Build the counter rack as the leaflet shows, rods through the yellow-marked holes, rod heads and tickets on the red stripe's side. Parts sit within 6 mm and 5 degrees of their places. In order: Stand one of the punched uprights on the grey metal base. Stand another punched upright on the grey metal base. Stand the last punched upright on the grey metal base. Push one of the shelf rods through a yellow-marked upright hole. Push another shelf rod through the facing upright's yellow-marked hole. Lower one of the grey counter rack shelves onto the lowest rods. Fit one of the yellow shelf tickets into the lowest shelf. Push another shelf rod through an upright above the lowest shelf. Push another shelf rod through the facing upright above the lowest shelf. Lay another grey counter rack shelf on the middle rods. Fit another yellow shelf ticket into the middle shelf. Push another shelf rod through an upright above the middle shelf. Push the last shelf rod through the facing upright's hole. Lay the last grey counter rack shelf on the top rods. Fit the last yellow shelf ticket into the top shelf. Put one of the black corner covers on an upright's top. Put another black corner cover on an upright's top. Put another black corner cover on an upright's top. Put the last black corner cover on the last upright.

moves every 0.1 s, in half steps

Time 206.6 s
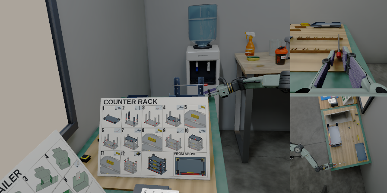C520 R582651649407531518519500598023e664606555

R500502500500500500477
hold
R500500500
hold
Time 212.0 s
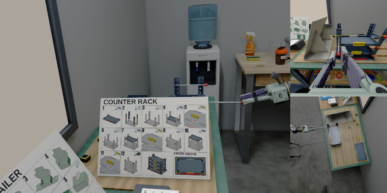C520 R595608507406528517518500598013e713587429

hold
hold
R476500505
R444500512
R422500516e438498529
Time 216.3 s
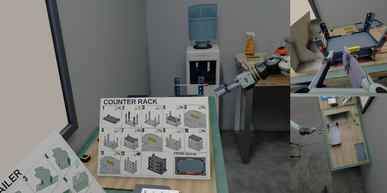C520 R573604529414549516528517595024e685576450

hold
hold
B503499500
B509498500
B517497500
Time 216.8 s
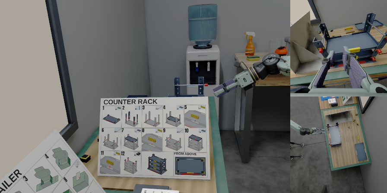C520 R572604529414549516528517595024e684576451

B525495500
B533493500
B541492500
B548491500
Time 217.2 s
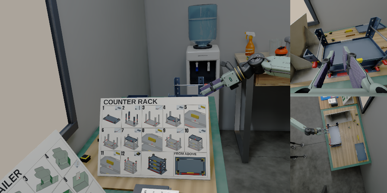C520 R559604535414549516528517595024e671576456

B553490500
B559488500
B562487499
B564487499
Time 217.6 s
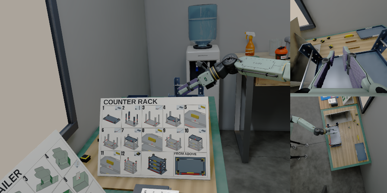C520 R532605546415549516528517595024e647576466

B568486500
B569486500
B568487500
B568487500
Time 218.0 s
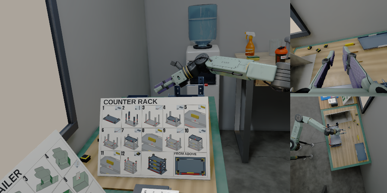C520 R504604557414549516528517595024e619576478

B566487500
B561487500
B558488500
B553489500
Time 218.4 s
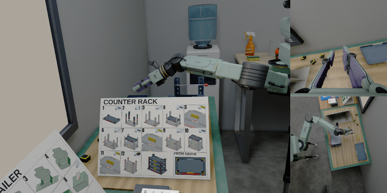C520 R478604568415549516528517595024e593576488

B546491499
B540492499
B534494500
R500500500 B526495500
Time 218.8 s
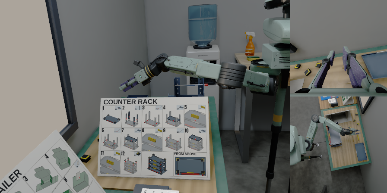C520 R462605575415549516528517595024e575576495

B518496500
B509498500
hold
hold
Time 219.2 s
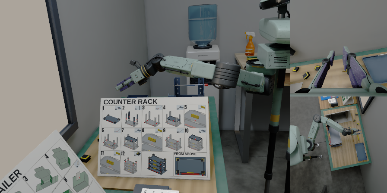C520 R459604576415549517528517595024e571576497

R507512545496528506500
R515528591490556508500
R525538615486568502500
R535536620480568493500
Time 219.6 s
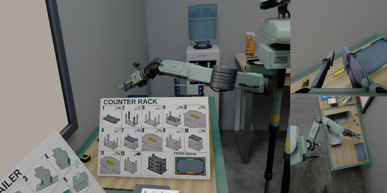C520 R463611595426551544561525575024e568579498

R546534615470560480500e451506554
R557534611461552466500e434512578
R569538612455550458500e428500606
R570538604457548457500e432492626
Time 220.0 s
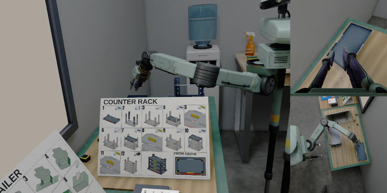C520 R475619619462579548590521538024e555579515

R562550596467554461500
R555564588481560469500
R539574571496558478500
R526566554507552486500
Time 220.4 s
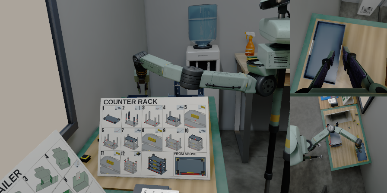C520 R486632636500589546600503494024e544588537

R516546535510536492500
R507526519507518495500
R503510507
R501504502500502500500
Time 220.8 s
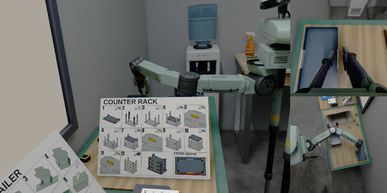C520 R488638640509586549598500481024e541596543

hold
hold
hold
R500518500500500500486
R498536501
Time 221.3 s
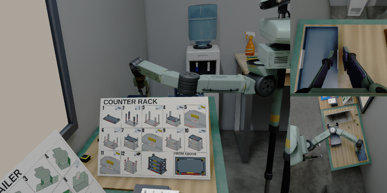C520 R488639640509587549598500481022e541596543

R496544500
R497540499
R500534500
R500524500
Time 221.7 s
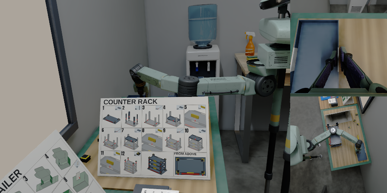C520 R487648640510587549598500481010e541601542

R500516500
R500508500
hold
hold
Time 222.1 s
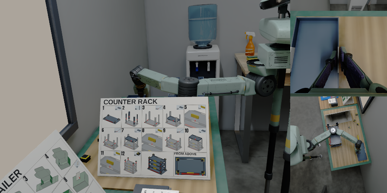C520 R487650640509587549598500481010e541602542

R500504500500500500490
hold
hold
hold
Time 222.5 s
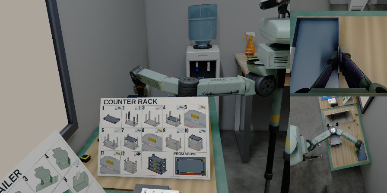C520 R487650640509586549598500481003e541602542

hold
hold
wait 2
R506476500500502504500
R509448496501504508500
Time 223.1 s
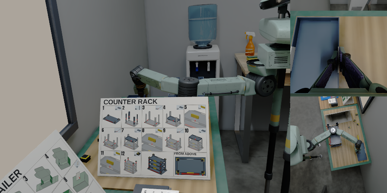C520 R487649640509587549598501481003e541601541

R513424490500506504500
R518412480497508497500
R522408470493510492500
R528404463491514488500
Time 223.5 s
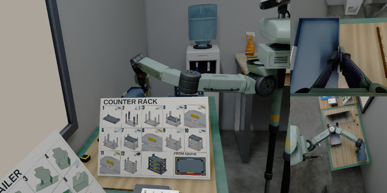C520 R490633637511587547597500476003e542592540

R529400458490518487500
R527402459490518485500
R528408457490516487500
R534414450491514488500
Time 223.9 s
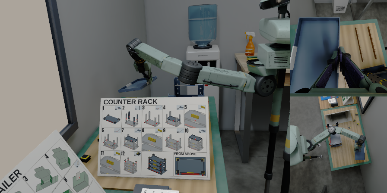C520 R497611627528589537592486464003e544582544

R541430436493510494500
R545448424497508497500
R548462416
R550466411500502500500
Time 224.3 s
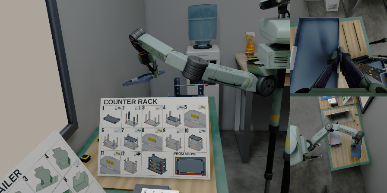C520 R507599611532589533590482460003e548577533

R550468411501502502500e541484410
R551468413501504502500e546484417
R552466410
R552466410501502502500
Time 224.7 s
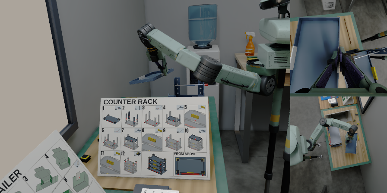C520 R518592592531589533589484458003e558574514

R552468408503502501500
R552468408503502501500
R552468410501502502500
R554472414501502504500
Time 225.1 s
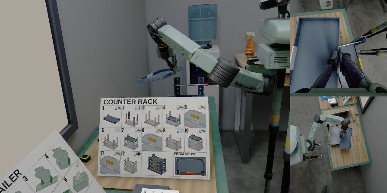C520 R530585572530589533589486457003e570574499

R559484422506496509500e577510428
R566500428510486513500e598526416
R574518438516478519500e616550408
R576530448520474524500
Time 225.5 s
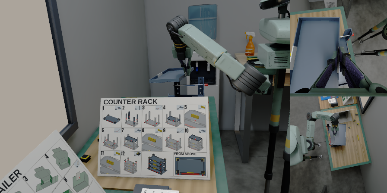C520 R544586557517589542594498465003e591580481

R570530455520474522500
R562526462516476519500
R542518475512484513500
R523508487507492508500
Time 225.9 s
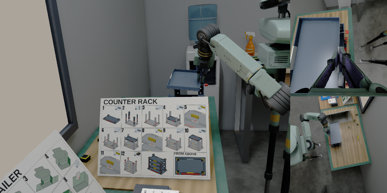C520 R557591550498585553597514481003e613594470

hold
R503500497501498502500
hold
R500498500
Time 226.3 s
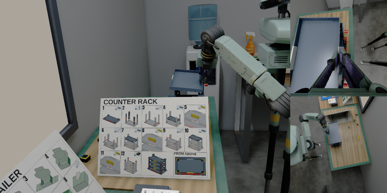C520 R558592549495584554597516484003e616596470

hold
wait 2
R500502500
R501506502
R501508502500500504500
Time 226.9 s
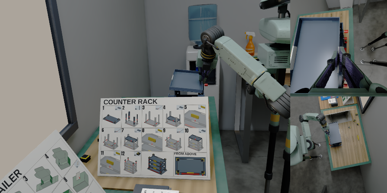C520 R558593549495584554597516484003e616597470

R500508500
R499508498
R500506494
R499504492
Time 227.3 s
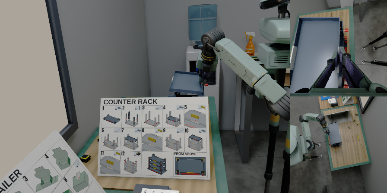C520 R558594549494584554597517484003e616599469

R499506492
R500508496e506504500
R503506501e510502498
R506504504
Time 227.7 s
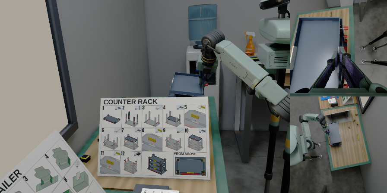C520 R558596548494584554597517484003e618600469

R509504505
R506506504
R503506501
R501506497
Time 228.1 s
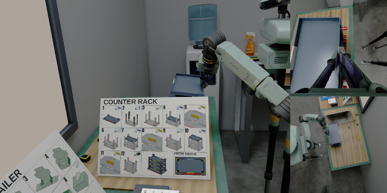C520 R560598549494584554597517484003e619601469

R500506494
R499506492500500500500
R498508494499500496500
R497508499497500493500
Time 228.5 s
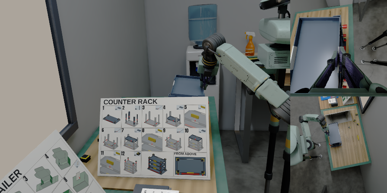C520 R559600548495584554597515484003e619602469

R497508503495498493500
hold
R500500500
hold
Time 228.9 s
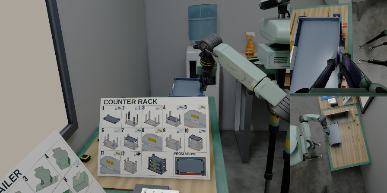C520 R559601548498586552598511484003e617600469

hold
R500498500500500500500
R498502501499500496500
R496506501497500493500
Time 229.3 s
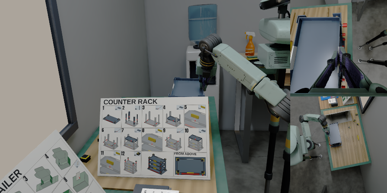C520 R559601548500586551598510484003e617600469

R497508503497500493500
R499510503
R500510500
R500510500
